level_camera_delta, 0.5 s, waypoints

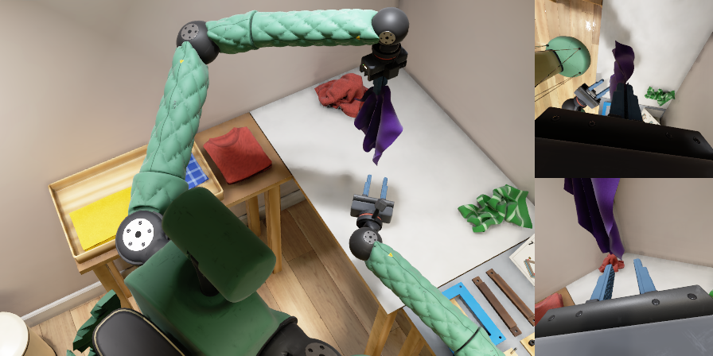R 264 1336 920, 25 0 97, 97 0 -25, 34. L 256 1103 1056, 0 100 0, 89 0 46, 2. Base. Camera 1620, -3 82 57, 100 4 0

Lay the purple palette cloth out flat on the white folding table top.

R507501569500500500504 L500500500500500500498 B500500500
